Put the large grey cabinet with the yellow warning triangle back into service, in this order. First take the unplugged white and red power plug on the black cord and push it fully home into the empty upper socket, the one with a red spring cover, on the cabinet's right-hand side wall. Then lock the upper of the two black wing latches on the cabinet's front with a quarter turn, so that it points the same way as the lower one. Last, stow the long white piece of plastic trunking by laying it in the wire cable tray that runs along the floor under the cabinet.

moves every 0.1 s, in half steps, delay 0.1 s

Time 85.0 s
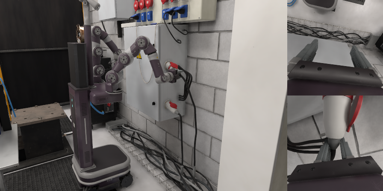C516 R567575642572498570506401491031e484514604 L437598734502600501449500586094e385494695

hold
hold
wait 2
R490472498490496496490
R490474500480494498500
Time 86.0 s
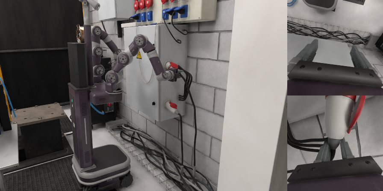C516 R567575642569507572510401499031e482511604 L437598734502600501449500586094e385494695

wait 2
R488470498 L486496498
R488464498e530510518 L486490498e561496549
R488458498e530504518 L486486500e563490551
L486490500
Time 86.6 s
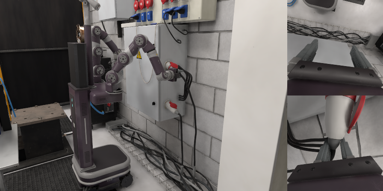C516 R567574642569508572511401501031e481510604 L437596734502600501449500586094e385493694

hold
R488462500
hold
hold
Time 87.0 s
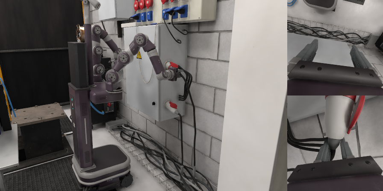C516 R567574642569508572510401502031e481509604 L437596734502600502448500586094e385492694

R488460500 L486498498
R488454500e530510518 L486492498e565496553
R488448500e532504518 L486486500e565488553
R486496502500500498500e540532520 L488506500500500498500e567508555
hold
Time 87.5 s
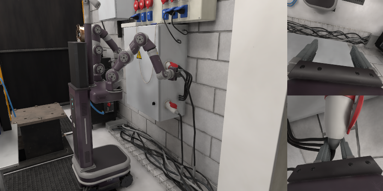C516 R567574642569509572510401503031e482508603 L437594734502600502449500586094e385491695

R488488502
L488500498
hold
R488468504492498488500
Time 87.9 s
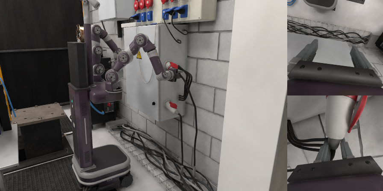C516 R567576642569509572513401500031e483510604 L437596734503600502449500586094e385492695

R484444508478498482500
R482430512472498476500
R480436512
R486492506500500498500 L486504502500500498500
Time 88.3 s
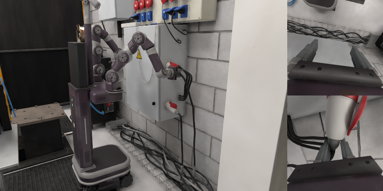C516 R566574642570514570511401509032e478506605 L438596733503600502449500586094e385492695

hold
hold
hold
hold
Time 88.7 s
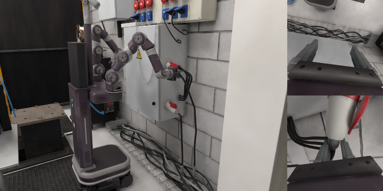C516 R566576642571515569515401506032e479507605 L438596734504600503449499586094e386492695

R486476504506502484500
R488474504518506478500
R488474502526510476500
R490472502528510478500
R488472502520506482500
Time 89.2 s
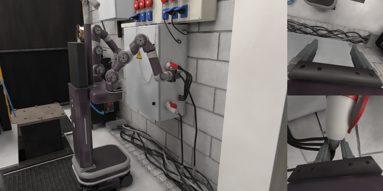C516 R567576642576500565507400493031e485512605 L438596734504600503449500586094e385492695

R488472502
L484500498
hold
R488466504502498492500
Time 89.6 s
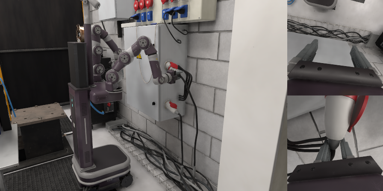C516 R567576642577495563503401489031e486514605 L438596734504600503449500586094e385492695

R486444510490496488500
R484420518478496484500
R486494504500500498500 L488504502500500498500
R488500506506500500500
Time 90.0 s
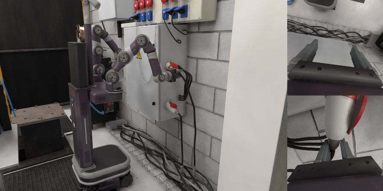C516 R565573640578500563502400498032e481509605 L439596733503600503449499586094e385492695

L482502500
R494488508
R490478504
hold
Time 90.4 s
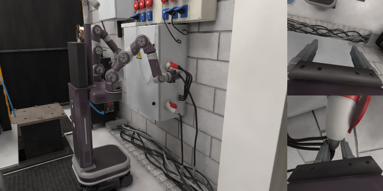C516 R566576642577500563504400495032e484512606 L438596734505600504449499586094e386492695

hold
R494474500498498496500
R498470496498498500500
R500466492498498504500
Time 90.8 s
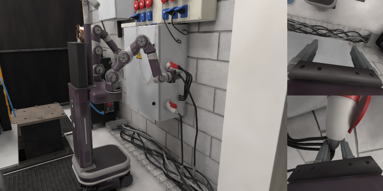C516 R567576642576501564505400496032e484511605 L439597734504600503449499586094e386492695

R502464488500500504500 L486500498
R502466488502500500500
R498470488
hold
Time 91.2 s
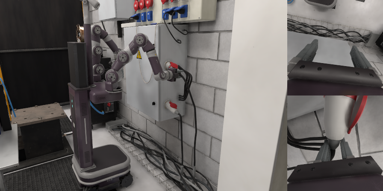C516 R568575642575507566511401498031e482510605 L438597735504600503449500586094e386492695

R498472486
hold
R496470490
R494470492504502494500
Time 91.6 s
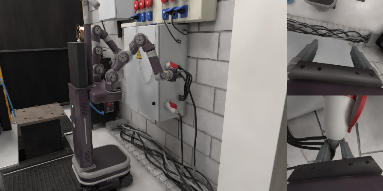C516 R568575641575507566511401498031e482510605 L439597734504600503449499586094e386492695

hold
hold
R496470492 L486500496
R492458498502500490500
R480432516494502480500
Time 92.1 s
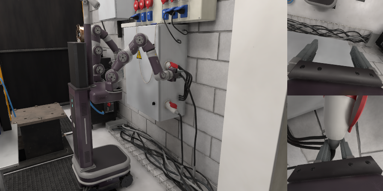C516 R568575641576507565511401498030e481509605 L439597734504600503449499586094e386492695

R472418526492502474500
R486494504500500498500 L488502500500500498500
R486492504
R484486502500498496500
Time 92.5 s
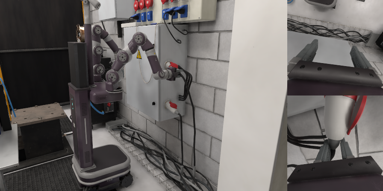C516 R567575642577509563511401501032e480508606 L439596734505600504449499586094e386492695

L486504498
hold
hold
hold
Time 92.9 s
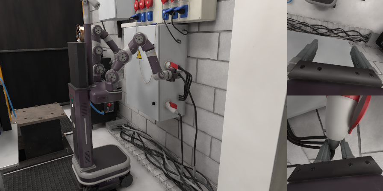C516 R567576642577509563512401500031e480508606 L439597734505600504449499586094e386492695

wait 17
R488486502506498500500
R490496504516500508500
R494500502522500512500
R496502502522502514500
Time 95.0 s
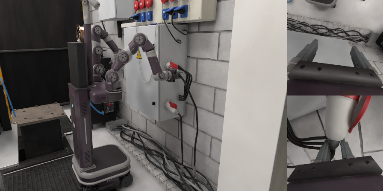C516 R567578642577509563516402494031e482510606 L439597734505600504449499586094e386492695

R496500502516500512500
hold
L490500500
hold
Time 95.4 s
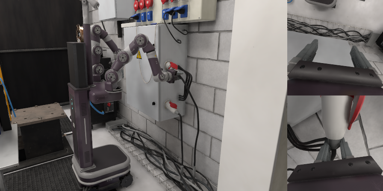C516 R567579642577509564523404486029e483511606 L439597734505600504449499586094e386492696

L492500500
L492504500
R494492502e524528520 L492510500e560518545
Re518532522 L492518500e558528545
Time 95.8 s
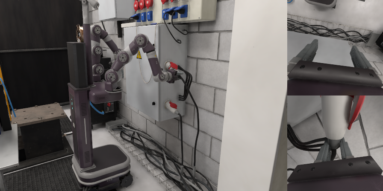C516 R567579642577509564523404486029e483511606 L439597734505600504449499586094e387493696

Re512534522 L492524500e556534543
Re512536522 L494528500e558538545
Re510540522 L494534500e558542545
Re508542520 L494538502e558546545
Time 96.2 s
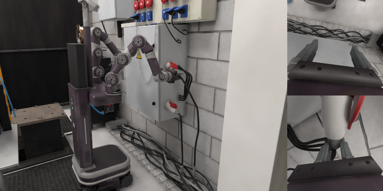C516 R567579642577509564523404486029e478514607 L438604734505600503449499586094e387500696

Re508544520 L494538502e558548545
Re510546518 L494538502e556548543
Re512546518 L496538502e556548543
R496490502e516546516 L496536502e556544543
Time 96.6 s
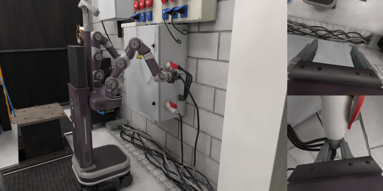C516 R567579642577510563524404486029e472518608 L438612734505600503449499586094e387508696

Re520544516 L496530502e556538543
Re526540514 L496524502e556532543
R496492502e532534514 L496518502e556526543
Re536530512 L496512502e556520543
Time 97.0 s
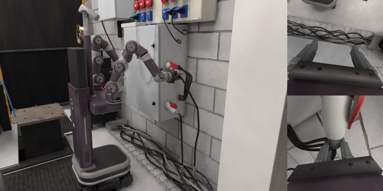C516 R567579642577510564524404486029e468522608 L438618734505600504449499586094e387514696

hold
hold
hold
hold
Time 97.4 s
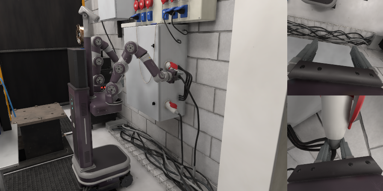C516 R567579642576510564524404486029e467523608 L438619734505600504449499586094e387515696

R496494500500496504515 L522508466496510498460
R496498498500492510500 L553516431492520498460
R494504498496488516500 L567520413490526496460
R496508496494486516500 L571520411490528494460
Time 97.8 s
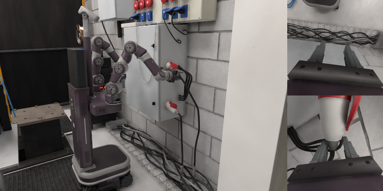C516 R566579643572515568531406488044e467522608 L447622723506600499459503591052e392515698

R494504498492484516500 L569520407490528492460
R492504498492482516500 L567520403492526488479
R490504498492482514500 L565518401494526486500e592526503
R490504498494484514500 L563516401496528484500e592528497
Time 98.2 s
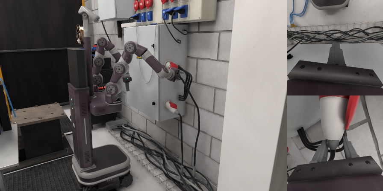C516 R566580643561527574542409498044e468523607 L461626704511599493477509597000e401517697

R494502498496490510500 L563514401496528482500e588528491
L565512401498528478500e588528485
L565512401498526476500e584530479
Re546522509 L565508401498526474500e580534477
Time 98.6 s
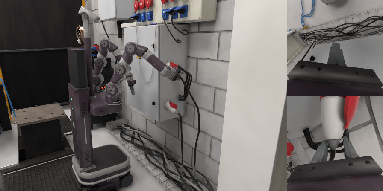C516 R566580643557530576546411501044e468524606 L475629684523597489498512599000e410520692

R494502496 L565504401498526472500
L563500403498526470500
L565496407498524468500
L565494411498520468500
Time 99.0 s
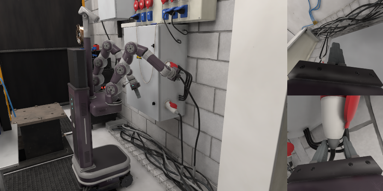C516 R566580642557530576546411501044e468524606 L488631665539590482519511597000e417524685

L565492417500520468500
L565488421500520466500
L563484421498520464500
L559484423498520464500
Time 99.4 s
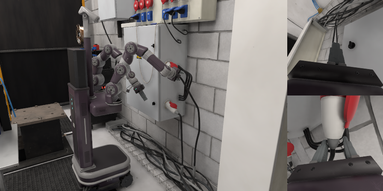C516 R566580642557530577546411501044e468524606 L502630649556579475535505594000e418534680

L557484427498518464500
L557482433498516462500
L555478437498514462500
L549476441498514462500
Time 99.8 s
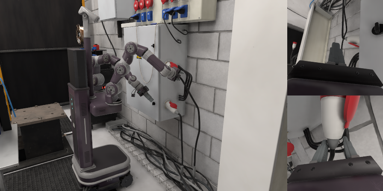C516 R566580642557530577546411501044e468524606 L514627635570563467546495589000e416552678

L527498454500512474500
L494538472504508490500
L492528470502508490500
Re548520509 L522464456494506476500e534542494
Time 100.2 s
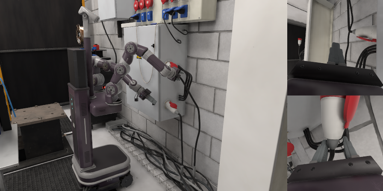C516 R566580643557530577546411501044e468525606 L517631628575554463551488585000e415565677

L552424463492504464500e552520491
R496498498 L560442467496504460500e564528485
Re552524509 L528524472504504472500e564558483
L542472464500502458500e562548481
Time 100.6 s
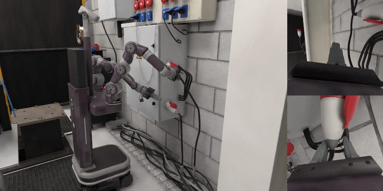C516 R566580643557530576546411501044e469523606 L530620623586533460548478585000e422566673

L536476476502500458500
L536476486504496460500
L536478496504494460500
L534478500504492462500
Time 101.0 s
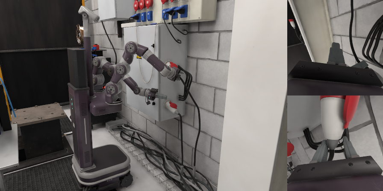C516 R566580643557530576546411501044e469523606 L540614620592508462538464585000e429574669

L532478504504488462500
L528478508506484464500
L522480514506482464500
L520480520506480466500e556560493
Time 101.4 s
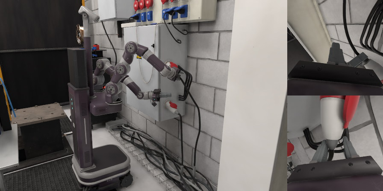C516 R566580643557530576546411501044e469523606 L547609621594485471519453586000e434583666

L516480524504476468500e558556493
Re546528509 L514480528504474470500e554556491
Re548524509 L508480530504472472500e550556493
Re550522505 L504476534502470474500e548556495
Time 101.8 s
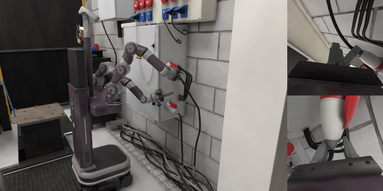C516 R566580643557530576546411501044e468523606 L551605627593465486494449586000e440589662

L500476536502468476500e550550495
Re550526509 L498476538502466478500e546554495
Re548524507 L496474540500466480500e544554496
L492470542498464482500e542544496
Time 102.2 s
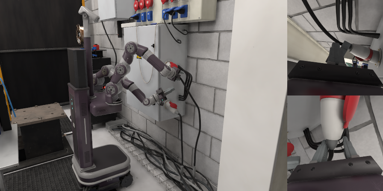C516 R566580643557530576546411501044e468523606 L553599634587450507466452581000e445595658

L486468544496464484500
L482464544494462488500
L479462546492462490500
Re548522507 L477462546492462490500e536538500
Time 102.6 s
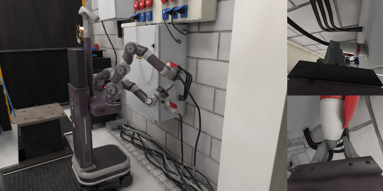C516 R566580643557530576546411501044e468524606 L551592643576443530442459570000e448597655

Re550522507 L478470538494470492500e536536504
L482484522e528536510
L486496510500496498500e522534514
Le522532516
